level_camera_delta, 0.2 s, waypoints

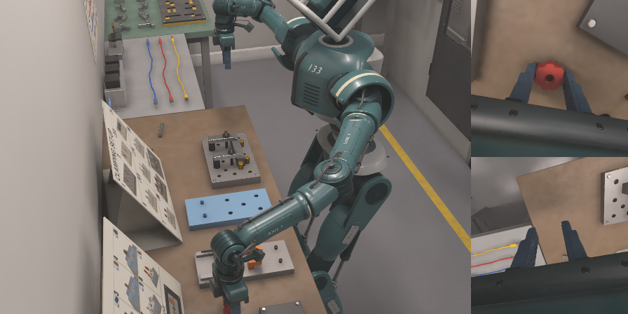R -60 881 1809, 0 100 0, 17 0 -99, 35. L -45 1085 889, 0 100 0, 39 0 -92, 40. Base. Camera 1108, -2 58 81, 100 3 0

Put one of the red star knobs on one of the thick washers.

R500500500500500500500 L501478501500500500490
